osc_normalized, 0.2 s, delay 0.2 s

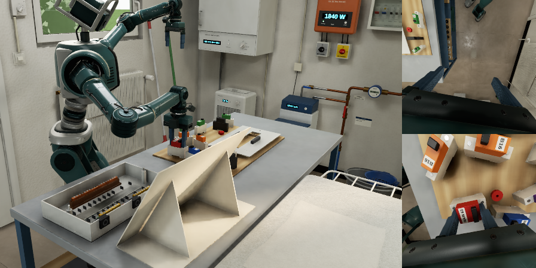R 405 -260 64, 0 0 -100, 83 -56 0, 45. L 446 343 392, 0 0 -100, -57 82 0, 110. Base. Camera 249 -1694 624, 16 93 -34, 99 -16 4

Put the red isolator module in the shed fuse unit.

[0.000, 0.000, 0.167, 0.000, 0.000, 0.000, 0.42, 0.000, 0.000, 0.000, 0.000, 0.000, 0.000, -1.00, 0.000, 0.000, 0.000]
